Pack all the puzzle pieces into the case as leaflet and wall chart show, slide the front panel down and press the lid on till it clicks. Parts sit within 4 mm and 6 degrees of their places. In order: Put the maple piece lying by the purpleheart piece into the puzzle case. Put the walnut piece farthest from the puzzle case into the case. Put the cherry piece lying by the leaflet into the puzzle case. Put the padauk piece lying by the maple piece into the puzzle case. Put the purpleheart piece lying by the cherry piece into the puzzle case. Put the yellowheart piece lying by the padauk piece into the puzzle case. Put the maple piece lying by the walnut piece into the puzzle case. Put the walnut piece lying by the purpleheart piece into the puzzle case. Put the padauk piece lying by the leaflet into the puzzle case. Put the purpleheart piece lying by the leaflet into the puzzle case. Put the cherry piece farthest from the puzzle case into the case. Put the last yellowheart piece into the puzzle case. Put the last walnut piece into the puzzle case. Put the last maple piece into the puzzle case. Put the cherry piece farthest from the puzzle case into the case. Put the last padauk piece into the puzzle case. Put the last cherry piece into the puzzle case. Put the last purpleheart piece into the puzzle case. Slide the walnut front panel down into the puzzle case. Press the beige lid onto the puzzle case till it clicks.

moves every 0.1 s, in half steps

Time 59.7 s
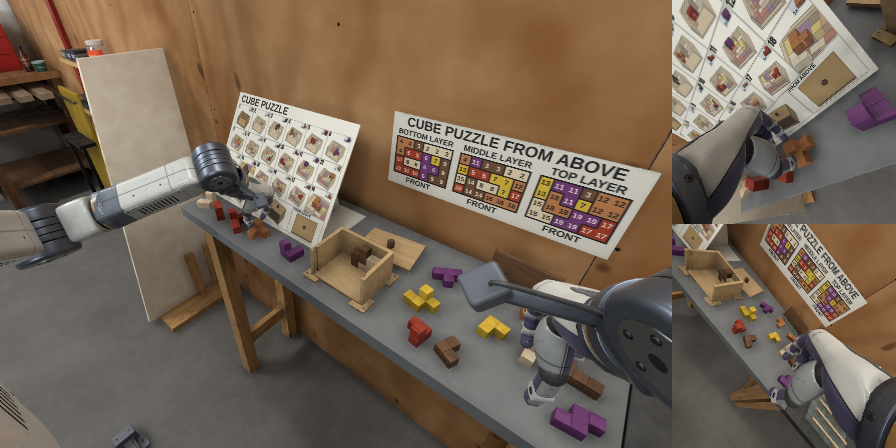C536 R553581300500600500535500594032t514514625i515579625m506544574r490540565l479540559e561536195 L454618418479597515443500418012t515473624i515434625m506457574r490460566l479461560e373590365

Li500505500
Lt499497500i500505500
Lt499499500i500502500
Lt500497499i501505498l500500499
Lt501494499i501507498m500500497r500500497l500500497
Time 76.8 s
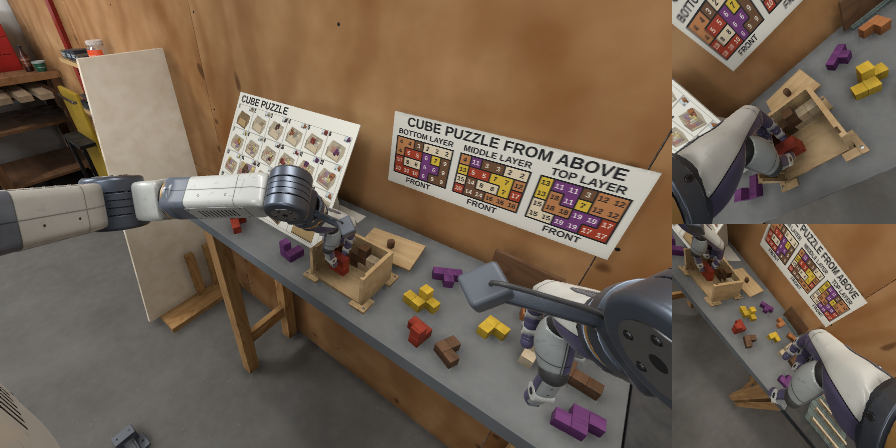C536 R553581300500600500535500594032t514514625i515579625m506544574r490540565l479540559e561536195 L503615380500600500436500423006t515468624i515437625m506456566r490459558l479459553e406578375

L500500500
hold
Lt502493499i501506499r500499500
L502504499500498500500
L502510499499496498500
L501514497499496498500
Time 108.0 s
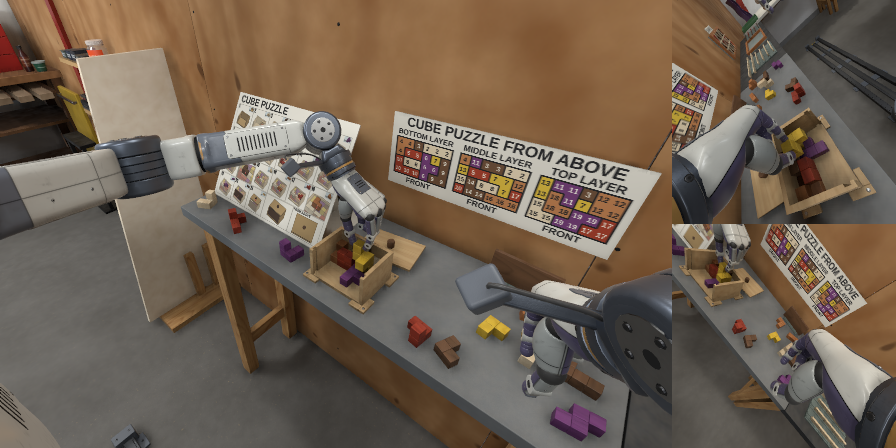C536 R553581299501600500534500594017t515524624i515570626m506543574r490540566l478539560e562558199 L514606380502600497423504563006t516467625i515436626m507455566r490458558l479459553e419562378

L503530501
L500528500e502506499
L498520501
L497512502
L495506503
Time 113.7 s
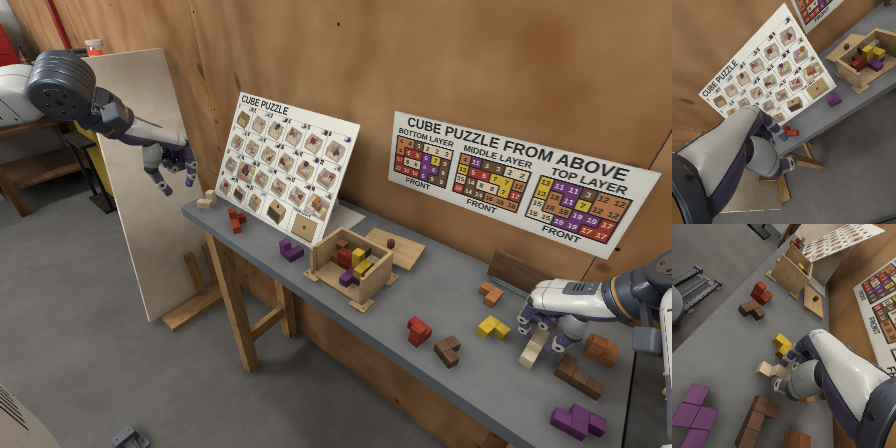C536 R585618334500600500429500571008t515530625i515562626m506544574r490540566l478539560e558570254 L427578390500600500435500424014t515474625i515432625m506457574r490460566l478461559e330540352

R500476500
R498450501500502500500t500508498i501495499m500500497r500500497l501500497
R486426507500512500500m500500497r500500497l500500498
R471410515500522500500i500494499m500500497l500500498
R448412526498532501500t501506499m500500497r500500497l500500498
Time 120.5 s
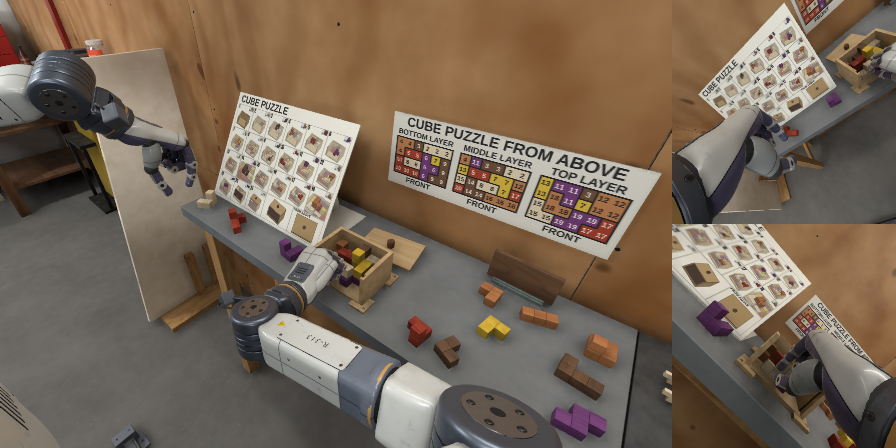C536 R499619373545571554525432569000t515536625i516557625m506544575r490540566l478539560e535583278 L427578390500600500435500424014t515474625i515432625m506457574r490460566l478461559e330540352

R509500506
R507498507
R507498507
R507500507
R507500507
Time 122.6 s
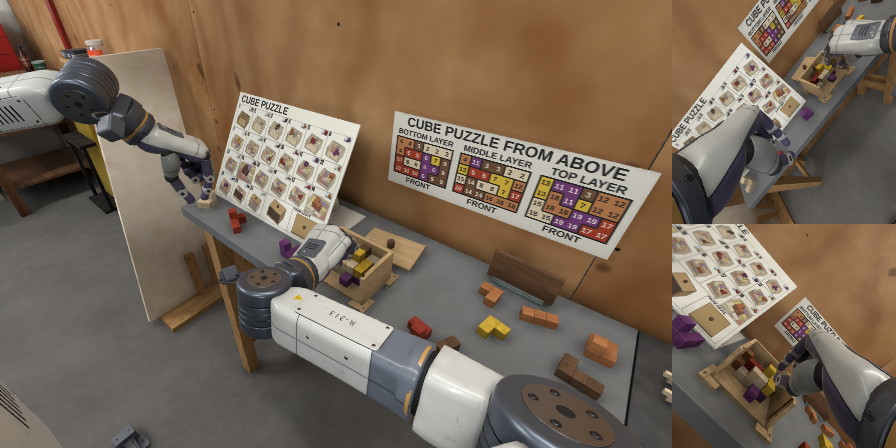C536 R505603366541576550527438573000t515536625i516557626m506544575r490540566l478539560e545574274 L439580382499600500411500454001t515466624i516443626m506457574r490460566l478461559e336542358

R569452406478498518500e579454406 L529518441506560498500t500496499i501506498m500500498r500500499l501499499
R573462405476496519500e572450397 L533518450506560498500t500499500i500501500m500499500r500500501l501500500
R574468407472496519500e565448387 L541518464507560500500t500499500i500498500r500500501
R574470407472496519500e553440383 L548516479507560500500m500500501l500500501
R573470405473496521500 L552516491508560497500
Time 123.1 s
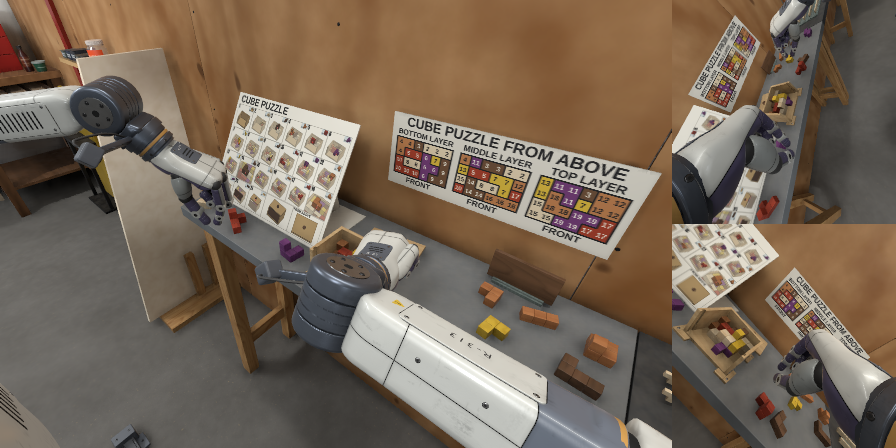C536 R523593341526591532533460586000t515536625i516557626m506544575r490540566l478539560e563560246 L449584371502600507400501508000t515464624i516444625m506456574r490460566l479461559e343545364

R573470405472498522500 L552514498508560497500e558514542
R575468404472498522500 L551512506509560499500
R574470407475496520500 L551510511509560499500
R571472409478496518500 L549510515507560500500
R566474416480498516500 L549508517509560499500
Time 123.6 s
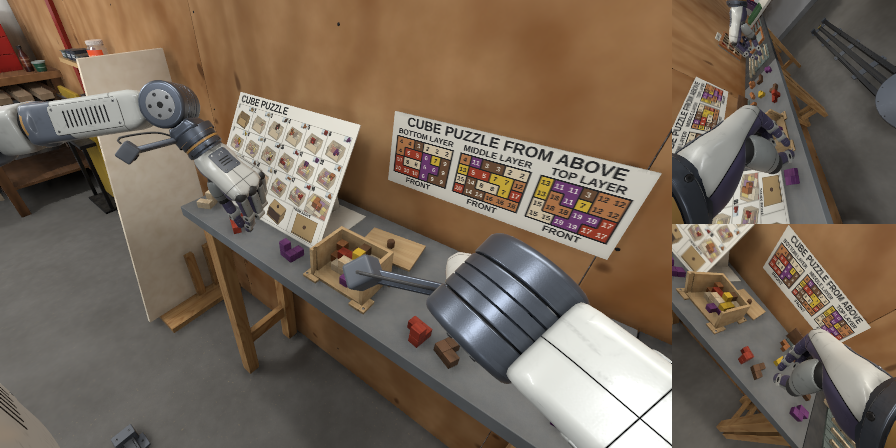C536 R541585316508599511535486593000t515536625i516557626m506544575r490540566l478539560e566548213 L462588372508599511419500558000t515464624i516443625m506456575r490460567l479461560e361549375

R558476426482498513500 L550508519509562499500
R547480438487498509500 L550510519509562499500
R536486453490498507500 L548512520509560499500e591508522
R528490466493500505500 L548514520509560499500e590502518
R515496483 L548514520509560499500
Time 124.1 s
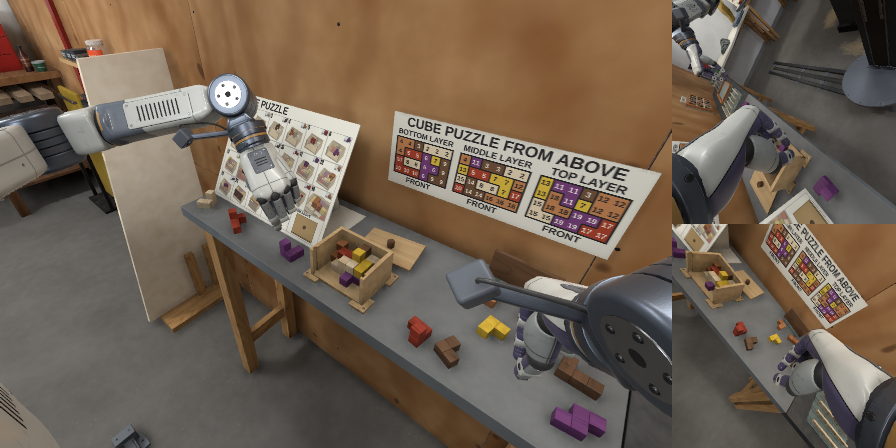C536 R552580300500600501534499594000t515536625i516557626m506544575r490540566l478539560e562543196 L475590377516598512462495592000t515464624i516443625m506456575r490460567l479461560e383553381

L550516519509560499500
L551522518510560500500
L551528518510560500500
L551536513509562499500
L548544510509560499500
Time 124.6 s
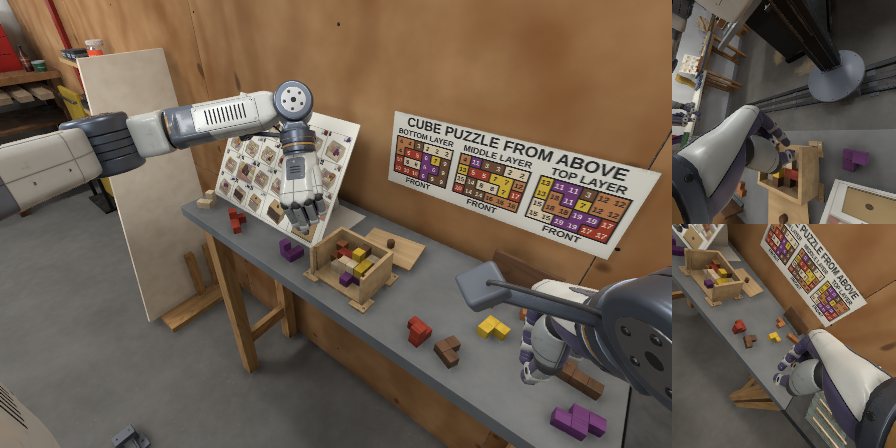C536 R553580300500600500535500594000t515536625i516557626m506544575r490540566l478539560e562543196 L489597382522597508516488598000t515464624i516443625m506456575r490460567l479461560e409554381

L542554505509560499500e582504482
L534562500509556499500e570504481
L529562497509548499500
L525560495507540500500
L518550495504524499500
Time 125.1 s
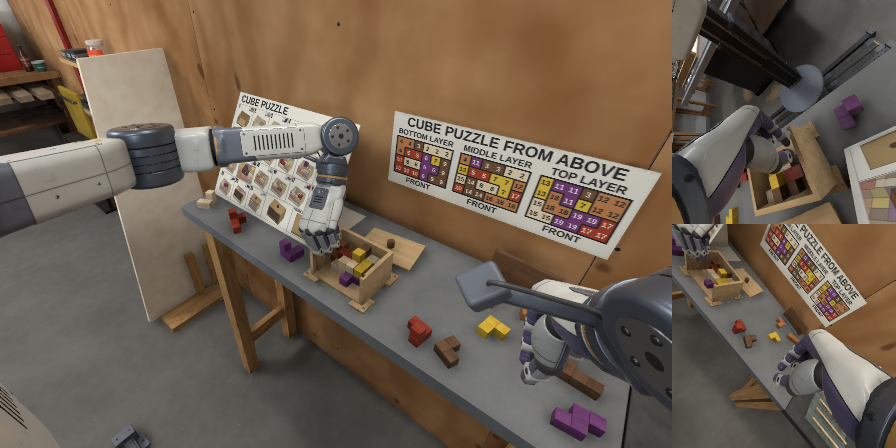C536 R553580300500600500535500594000t515536625i516557626m506544575r490540566l478539560e562543196 L498612382526597503558482579000t515464624i516443625m506456575r490460567l479461560e427557376

L511538495502512499500
L510522493502504499500
L510508490
L509500492
L503500498
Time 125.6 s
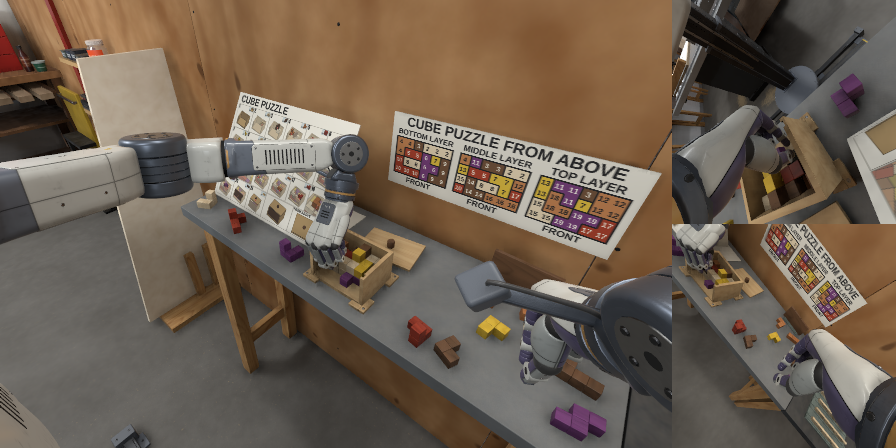C536 R553580300500600500535500594000t515536625i516557626m506544575r490540566l478539560e562543196 L501617380526596503562481576000t515464624i516443625m506456575r490460567l479461560e430560374

L498500504
L493496507
L488476508
L490456507
L490446507
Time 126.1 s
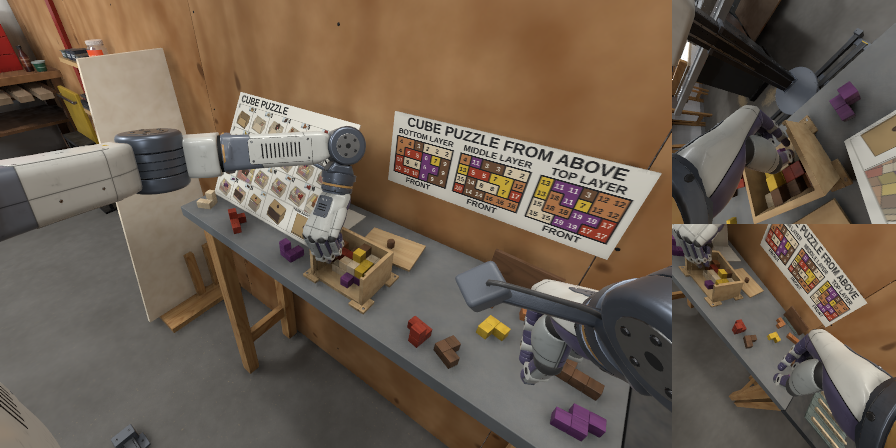C536 R553580300500600500535500594000t515536625i516557626m506544575r490540566l478539560e562543196 L499613381526596503562481576000t515464624i516443625m506456575r490460567l479461560e428558375

L493452507
L496470505
L498490501
hold
hold
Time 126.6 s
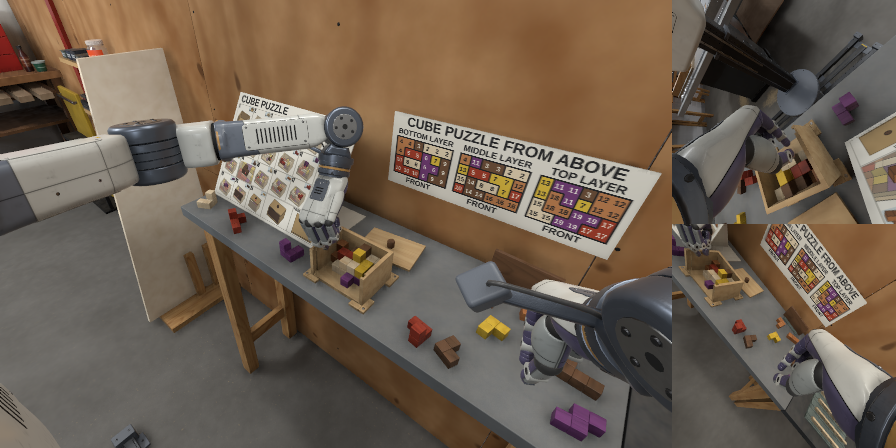C536 R553581300500600500535500594000t515536625i516557626m506544575r490540566l478539560e562543196 L498606382526596503562481576000t515464624i516443625m506456575r490460567l479461560e427555376

R492506520503504501500 L497486499500492500500
R481514543505510504500 L492472498498484501500e484486509
R471522567509516506500e520508567 L483470500496472501500e466486514
R467526582512522506500e519512584 L474476501493458500500
R460530593516528509500e517522598 L467480498493448500500
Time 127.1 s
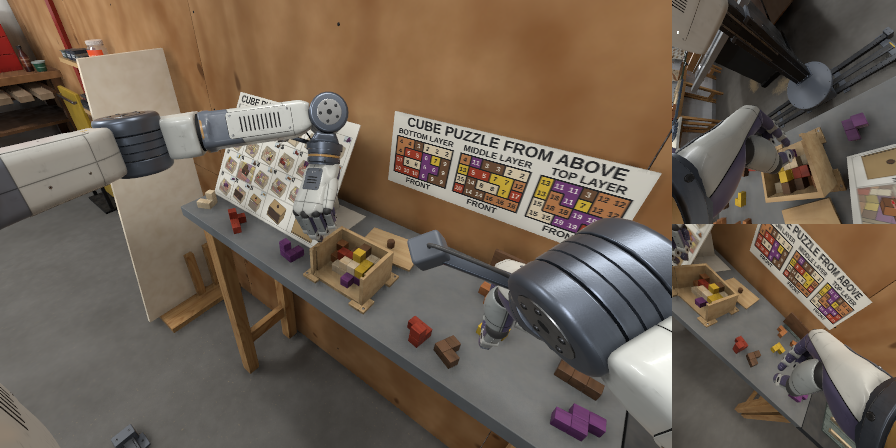C536 R547585315496600507547495588000t515536625i516557626m506544575r490540566l478539560e566545209 L494600382525597506542484589000t515464624i516443625m506456575r490460567l479461560e421553379

R455534600520534511500e511532607 L464482498493442500500
R454536602522538511500 L466484497490440500500
R456534601522540511500 L470482499490440500500
R453536604524542513500 L473484499491438501500
R453534604524542513500e471552620 L474484498491440501500
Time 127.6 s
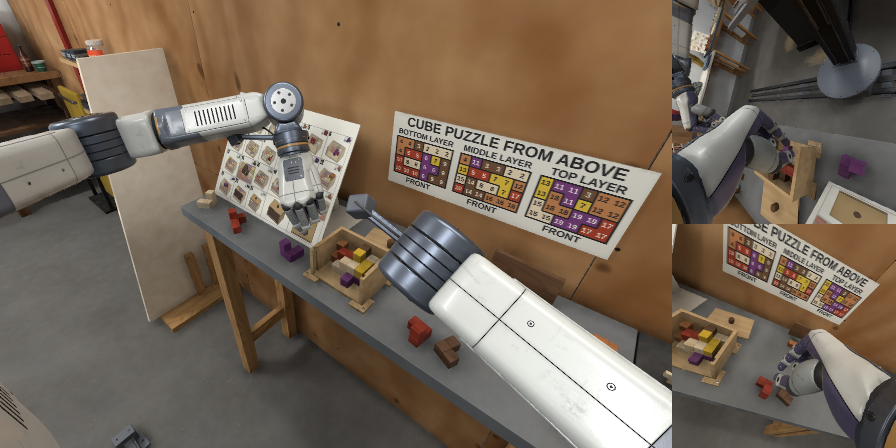C536 R535594342492595529575487565000t515536625i516557626m506544575r490540566l478539560e565556238 L486596382519597511489491599000t515464624i516443625m506456575r490460567l479461560e402554382

R453536604524540513500e460550618 L473486497490440500500
R453536601521538512500e449550613 L473486499492440498500
R454534598520534511500e442546606 L473486499492440498500
R457532593517530507500e438540597 L474484498491438501500
R463534577512524506500e443532576 L476486497491438501500
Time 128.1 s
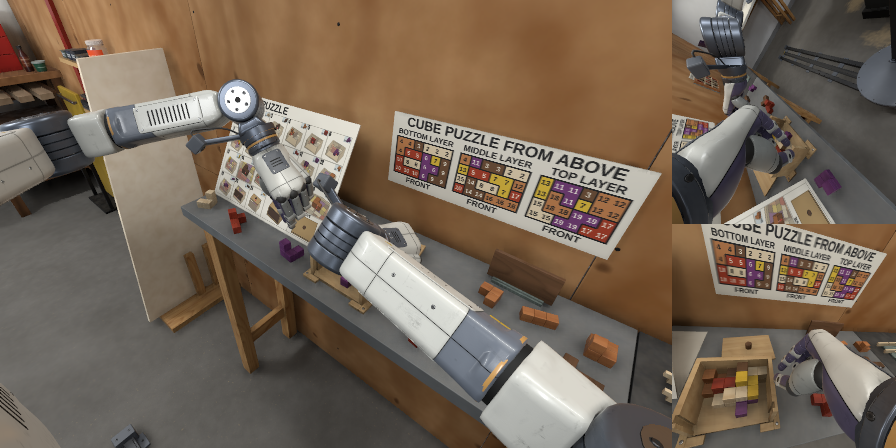C536 R523603369494588547592487536000t515536625i516557626m506544575r490540566l478539560e552568266 L479592381512598513438497579000t515464624i516443625m506456575r490460567l479461560e384554381

R472534561509516506500 L477486499493438500500
R482536537507508503500 L474486498492440498500
R490534517503504501500 L474486498490440500500
R492520506 L474486498491440501500e449478487
R492506506 L476486500491440501500
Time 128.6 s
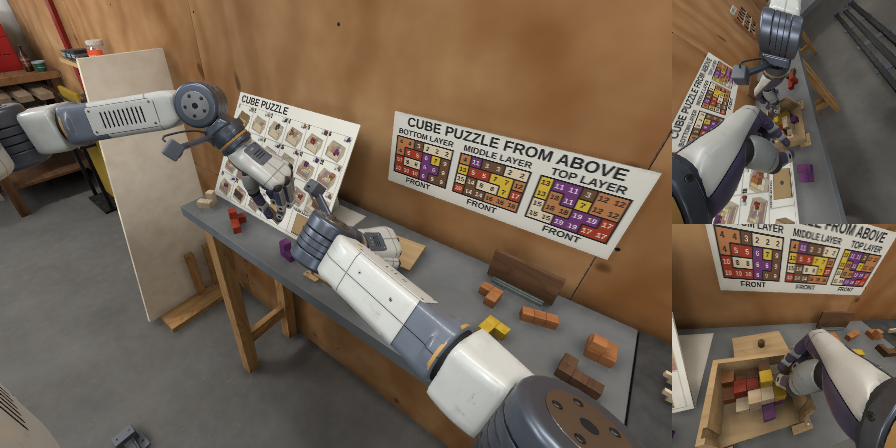C536 R519610376495587550594487530000t515536625i516557626m506544575r490540566l478539560e544574275 L472588381505599510406501535000t515464624i516443625m506456575r490460567l479461560e369550378

L473484499493440500500
L473484499493440500500
R503500498 L470482499491438501500
R508496494 L470482499490438500500
R510478493 L468482500493442500500
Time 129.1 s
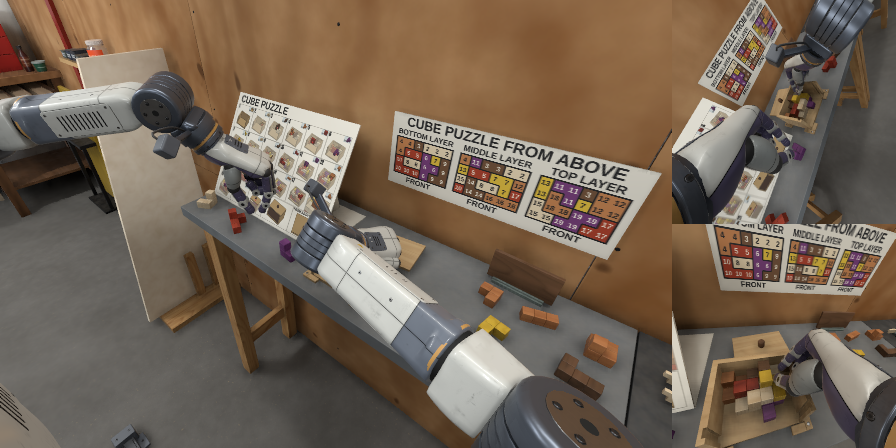C536 R519610375495587550594487530000t515537625i516557626m506544575r490540566l478539560e544574275 L464584381501600504402502480000t515464624i516443625m506456575r490460567l479461560e359547374

R509456492e514476495 L467482498493444500500
R509446492e515468497 L470482499493452500500
R509450492e513472498 L473486499494464502500
R507470495 L483492500497480502500
hold
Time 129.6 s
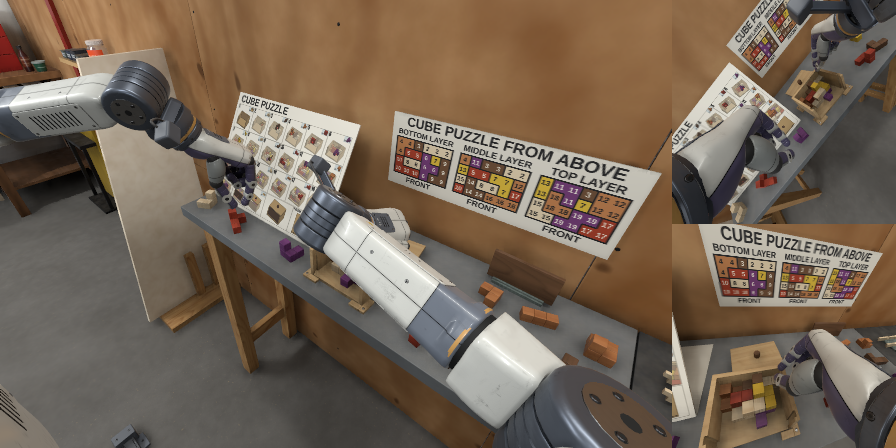C536 R521599374495587550594487531000t515537625i516557626m506544575r490540566l478539560e547569274 L458580380500600500413500450000t515464624i516443625m506456575r490460567l479461560e354545372

hold
L501500502500500500500
R498502501 L500500500
R497506502
R497516502
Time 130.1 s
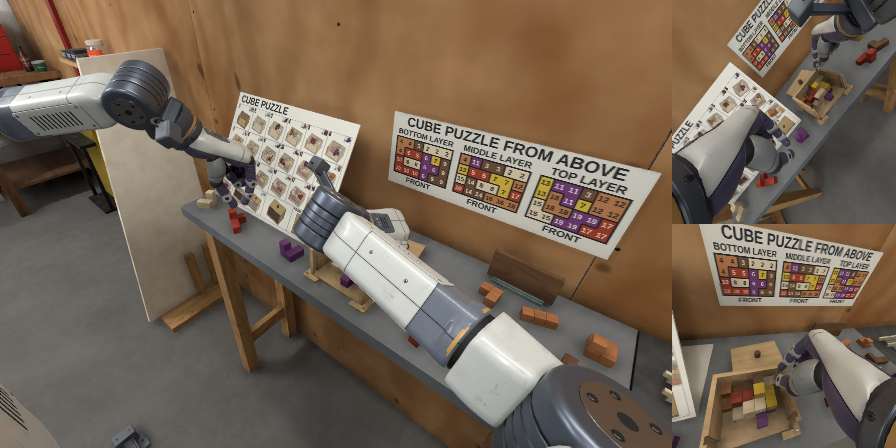C536 R521600374496587550594487530000t515537625i516557626m506544575r490540566l478539560e547569274 L458580380500600500413500450000t515464624i516443625m506456575r490460567l479461560e354544372

R496536505502500499500
R493552507
R493550507
R492538506e491514504
R492520506
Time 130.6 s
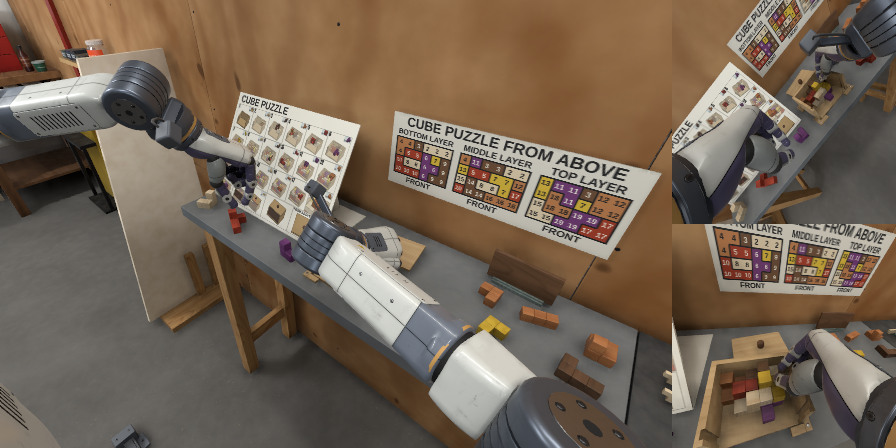C536 R519611376496586550594487530000t515537625i516557626m506544575r490540566l478539560e544574274 L458580380500600500413500450000t515464624i516443625m506456575r490460567l479461560e354545372

R490506507
hold
R498500501
R503500498
R508498494
